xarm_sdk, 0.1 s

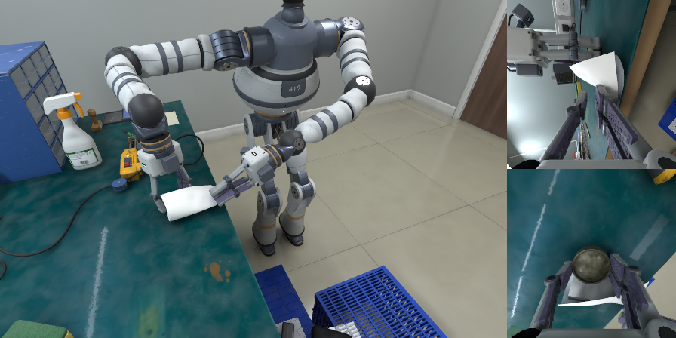R 355 -467 25, 5 2 -100, -47 88 0, 60. L 403 -361 43, 19 -94 -28, -5 27 -96, 14. Camera 909 -444 480, -76 26 -59, 35 94 -4
right.set_servo_cartesian([354.9, -466.6, 24.5, -179.9, 3.1, -152.0])
right.set_gripper_position(426)
left.set_servo_cartesian([402.5, -360.9, 43.2, -106.0, 0.2, -168.6])
left.set_gripper_position(100)

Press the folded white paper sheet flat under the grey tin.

right.set_servo_cartesian([354.9, -466.7, 23.5, -179.9, 3.2, -151.9])
right.set_gripper_position(358)
left.set_servo_cartesian([401.6, -361.4, 41.2, -106.5, 0.0, -168.6])
